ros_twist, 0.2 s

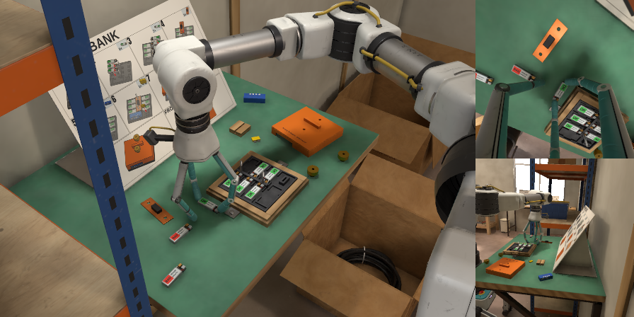R 511 -98 865, -4 0 -100, -8 -100 0, 51, tips 0 -31 200, 28 15 200, -29 17 200. Camera 94 429 1582, 40 -63 -66, -85 -53 -1

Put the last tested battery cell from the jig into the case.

twist: {linear: {x: 0.026, y: 0.016, z: 0.000}, angular: {x: 0.00, y: 0.00, z: 0.00}}
gripper: {position: 0.036}
thumb: {thumb_x: 0.000, thumb_y: 0.000, thumb_z: 0.000}
index: {index_x: -0.005, index_y: 0.000, index_z: -0.002}
middle: {middle_x: 0.000, middle_y: 0.000, middle_z: 0.000}
